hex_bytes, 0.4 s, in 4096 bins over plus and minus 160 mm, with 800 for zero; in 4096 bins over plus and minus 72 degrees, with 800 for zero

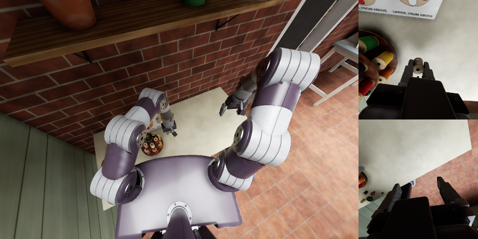R 295 612 406, 0 100 0, 100 0 10, 94. L -72 858 397, -1 100 0, 95 1 32, 26. Base. Camera 1743, 0 86 51, 100 0 0

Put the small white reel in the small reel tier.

80080080080080080000084F76B7127F77F97D6D38800800800
